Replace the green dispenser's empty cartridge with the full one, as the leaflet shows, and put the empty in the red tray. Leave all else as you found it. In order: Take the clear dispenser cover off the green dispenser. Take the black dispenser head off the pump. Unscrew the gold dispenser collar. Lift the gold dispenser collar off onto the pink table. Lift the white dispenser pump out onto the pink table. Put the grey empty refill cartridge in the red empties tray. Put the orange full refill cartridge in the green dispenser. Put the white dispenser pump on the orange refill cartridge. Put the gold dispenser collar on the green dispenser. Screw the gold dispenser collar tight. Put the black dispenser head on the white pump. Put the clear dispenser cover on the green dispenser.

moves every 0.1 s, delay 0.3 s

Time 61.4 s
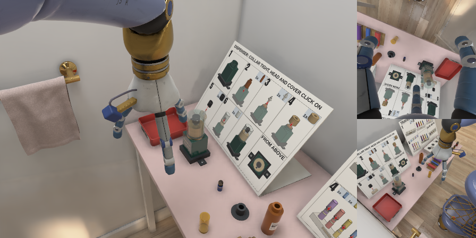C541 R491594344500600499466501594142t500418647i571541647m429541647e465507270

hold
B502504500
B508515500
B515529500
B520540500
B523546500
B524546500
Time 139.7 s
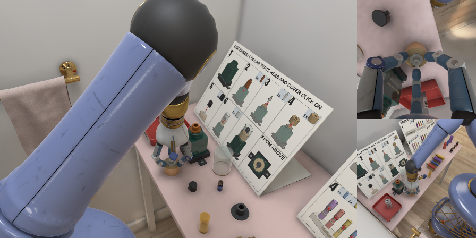C541 R496651380496600501411496545035t500474647i522513646m478513647e501532319

Ri496497500m505497500
Ri496497500m504497500
Rt500503498i495497497m505497497
Rt500506496i492495495m508496495
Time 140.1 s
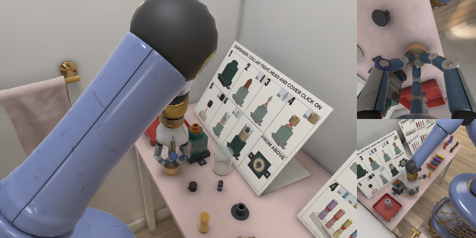C541 R496651380496600501411496545015t500486647i514508647m486508647e501532319

R500500500i492496495
R500496500
R500491500t500504498
R500487500
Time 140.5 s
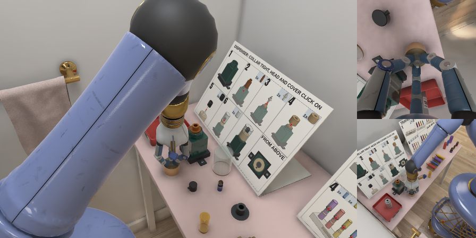C541 R496650380496600501411496545012t500488647i514507647m487507647e501532319

R500484500e500494491
R500477500
R501469500
R500465500
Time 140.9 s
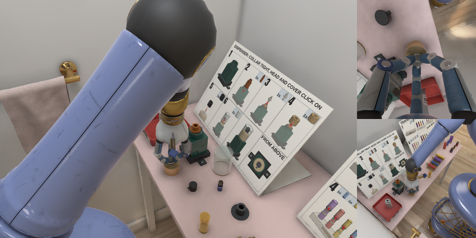C541 R496647380497600501411496545012t500489646i514508647m487508647e500530317

R500466500
R501466500
R502465502500501501500
R506466507500505501500
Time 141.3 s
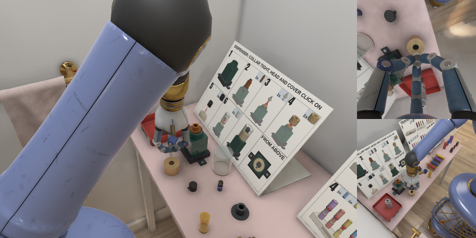C541 R496635380497600502411496545012t500489646i514508647m487508647e498525312

R514470513500509500500
R523480523500514500500
R531489530500519500500
R532497532500521500500
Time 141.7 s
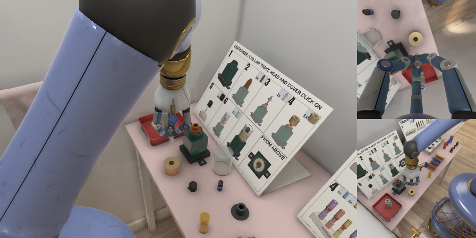C541 R497620381496600502412496548012t500489646i514508647m487508647e494520307

R528501528500519500500
R519507518500513500500
R510513509500506499500
R504513503501502499500
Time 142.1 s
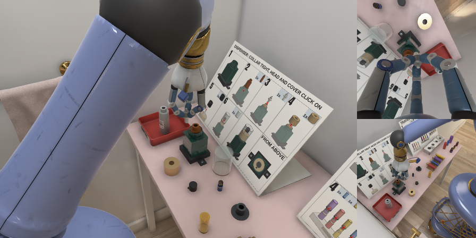C541 R509614393496600502427496568012t500489646i514507647m487508647e496525314

R501510501
R500506500
hold
hold
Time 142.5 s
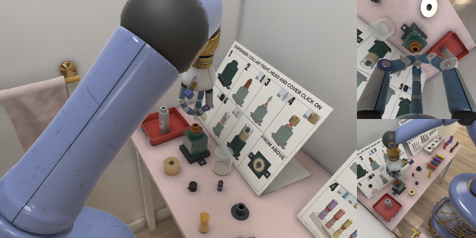C541 R514619398497600503436496577012t500489646i514507647m487508647e499531320

hold
R501502498502500502500
R502504496504500504500
R502505496
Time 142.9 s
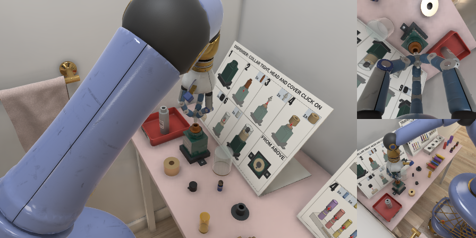C541 R514620398497600503436496577012t500489646i514507647m487508647e499531320

R501506499502500501500
R500508500
R500509500
R500510500
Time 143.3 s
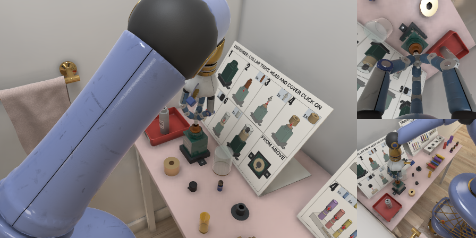C541 R515622397494600507436491577012t500489646i514507647m487508647e501531318

R499511500
R500510500
R500508500
R500505499
